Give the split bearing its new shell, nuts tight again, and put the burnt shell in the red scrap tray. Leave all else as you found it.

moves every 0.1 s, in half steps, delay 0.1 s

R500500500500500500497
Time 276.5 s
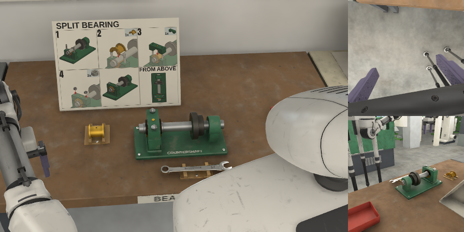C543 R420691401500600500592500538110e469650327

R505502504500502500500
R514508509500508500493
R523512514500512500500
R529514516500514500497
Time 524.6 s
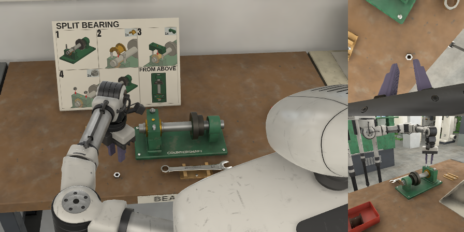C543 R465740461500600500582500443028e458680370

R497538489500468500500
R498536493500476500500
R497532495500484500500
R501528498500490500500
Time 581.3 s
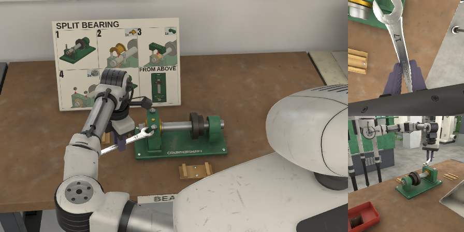C543 R467732465500600500555500416017e459676375

R505500504
R506500506
R506498506
R506498508
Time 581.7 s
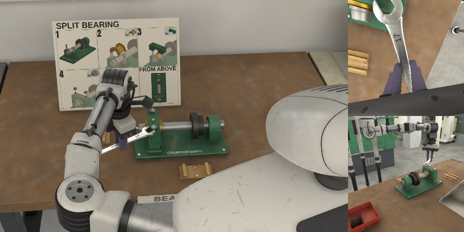C543 R468732466500600500555500416017e459676377

R508498509
R509498511
R511500512
R506500508
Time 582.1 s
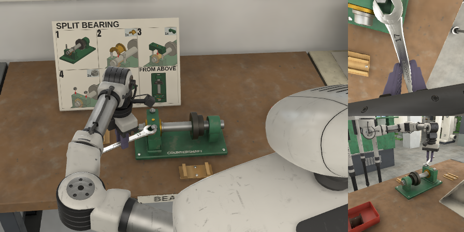C543 R470731468500600500554500416017e460676379

R504500506
R504500506
R506500506
R504500506
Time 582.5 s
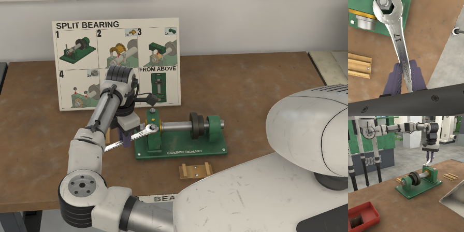C543 R471732469500600500554500416017e460677380

R503498505
hold
hold
hold
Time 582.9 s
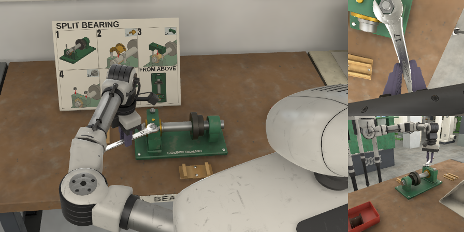C543 R471732470500600499554499416017e460677381

R499498504502504501500
R497498510502508501500
R496500511500512500500e503496509
R496500511500512500500
R496502513501514498500
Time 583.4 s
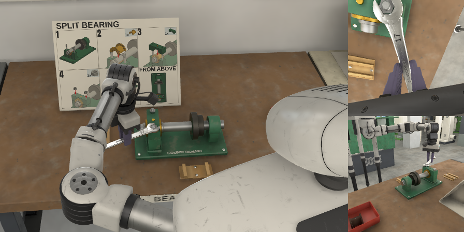C543 R471731471500600500550500413017e460676381

R496502513501514498500
R495502515501514498500
R495502515502514501500
R497502516502514501500
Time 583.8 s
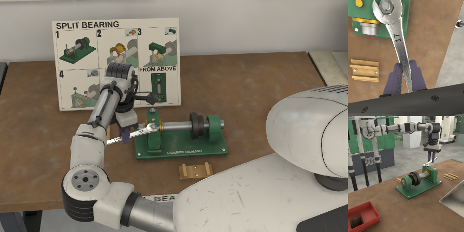C543 R470731473500600499542500409017e461677383

R497500516502514501500
R497502516500514500500
R498502514500514500500
hold
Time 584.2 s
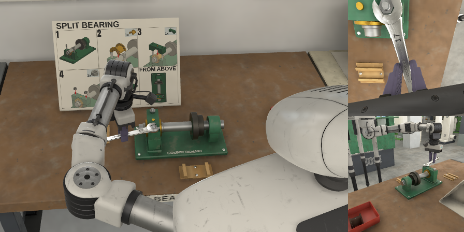C543 R469731475500600499533499406017e462677386

R501502509502506501500
hold
hold
hold
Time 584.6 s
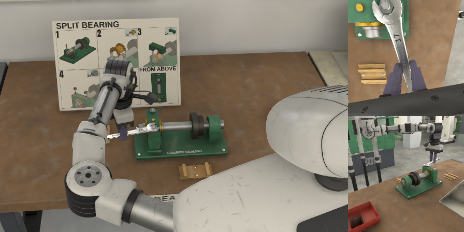C543 R468731475500600499530499405017e462677386

R501502509503506499500
R501502511503510499500
R500504513502512501500
R500504515502512501500
R500504515500512500500
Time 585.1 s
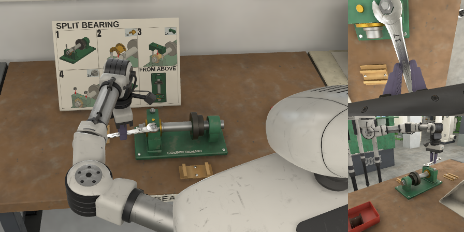C543 R468731476500600500526500403017e462677387

R501504515500512500500e505496510
hold
hold
hold
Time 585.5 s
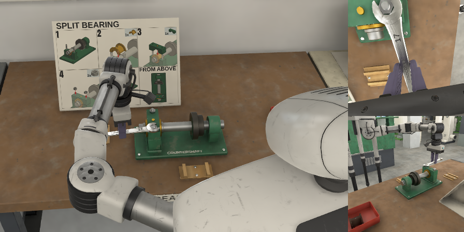C543 R468731478500600499521499402017e463677388

R501504511502506501500
R501504515503510499500
R501504517503512499500
R501504515502512501500
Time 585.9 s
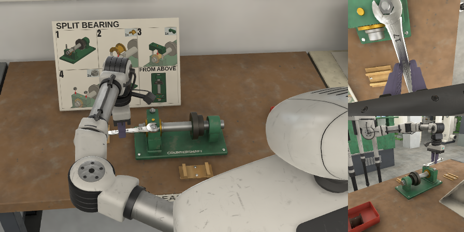C543 R468731479500600499517499401017e463677389

R501504515502512501500
R501504515502512501500
hold
R503504509
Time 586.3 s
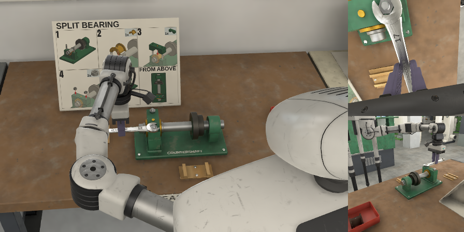C543 R467731480500600499511499401017e463677390

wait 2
R503504511501508498500
R502504513501512498500
R501502515502512501500
R503502516502512501500
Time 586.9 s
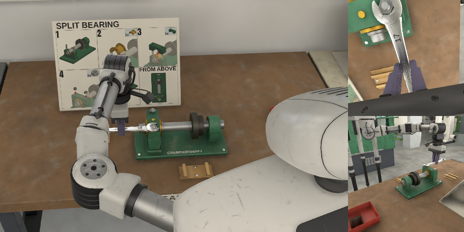C543 R467731481500600499508499400017e464678391

R503502516502514501500
R503504516501514498500
hold
hold
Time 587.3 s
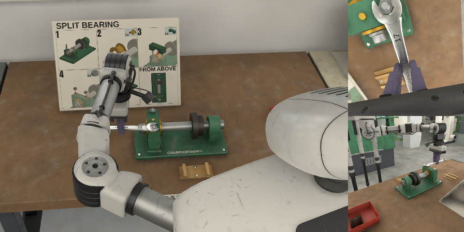C543 R467731482500600499501499400017e464678393

hold
R505504512502508501500
R504504514502512501500
R505504516502514501500
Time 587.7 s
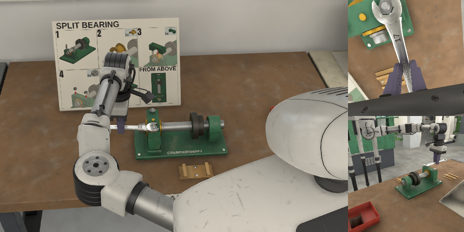C543 R467731483500600499499499400017e464678393

R505506516503514499500
R505506516503514499500
R505504516502514501500
R506504514502512501500
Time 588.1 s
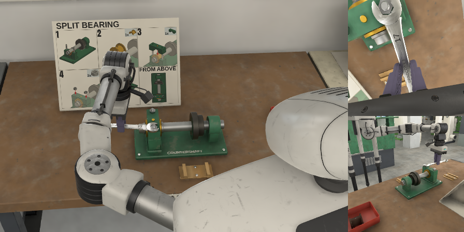C543 R467731485500600499492499400017e465678395

R505504512e503494505
hold
hold
hold
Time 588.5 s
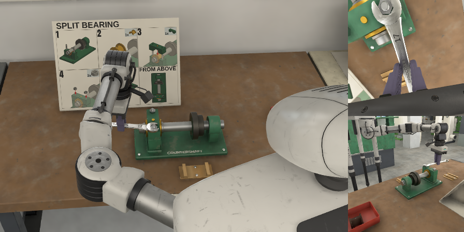C543 R467731485500600499490499401017e465677395

R504504506503502499500
R503502503503498499500
R502502501502494501500
R501500498502492501500
R501500496500490500500
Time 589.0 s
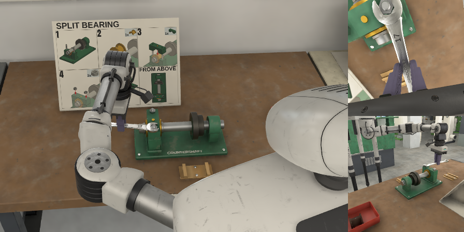C543 R467731485500600500492500400017e465677394

R500500494500490500500
R499500496
R497500497
R492498498
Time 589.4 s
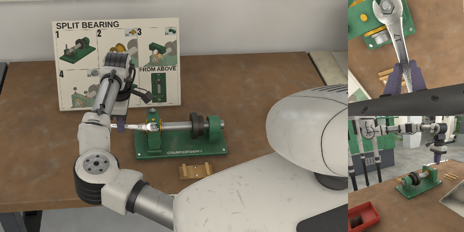C543 R467731484500600500496500400017e465677393

R488498498
R488498498
R487500496
R483500494
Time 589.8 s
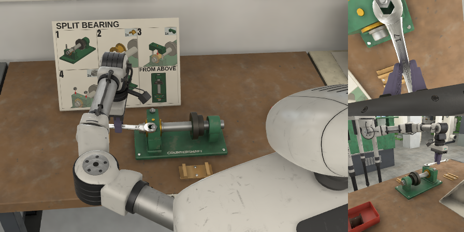C543 R465731483500600500496500400017e464677393

R481500494
R480498502500494500500
R480496510500490500500
R482494517500486500500
